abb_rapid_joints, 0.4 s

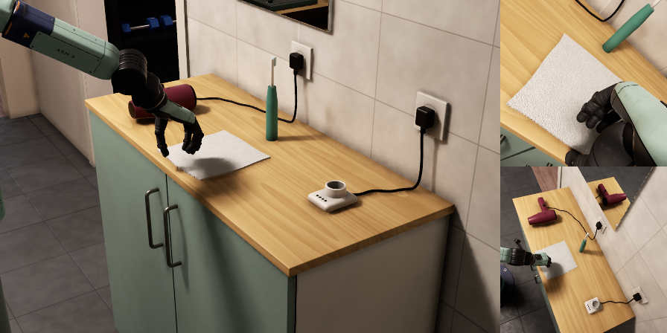R joints 33 32 52 104 -7 27 -34, 529 140 45, -3 -2 -100, 68 73 -3, 38, tips 15 20 124, 21 73 126, 4 73 125, -12 74 122, -27 76 109. Camera 1019 -1265 731, -20 87 -44, 98 21 -1
MoveAbsJ [33.5,31.8,51.9,104.0,-6.6,26.6,-34.3], vmax, fine, tool0;
g_MoveTo 37.9;
Set_thumb [15.2,20.5,124.3];
Set_index [21.0,73.4,125.7];
Set_middle [4.1,73.4,125.2];
Set_ring [-12.4,73.8,121.8];
Set_little [-27.5,75.9,109.3];

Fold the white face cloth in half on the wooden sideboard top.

MoveAbsJ [33.3,33.7,51.5,103.9,-7.5,25.8,-35.7], vmax, fine, tool0;
g_MoveTo 38.0;
Set_thumb [15.0,19.5,124.5];
Set_index [21.0,73.3,125.7];
Set_middle [4.1,73.3,125.3];
Set_ring [-12.5,73.6,121.8];
Set_little [-27.4,75.7,109.3];
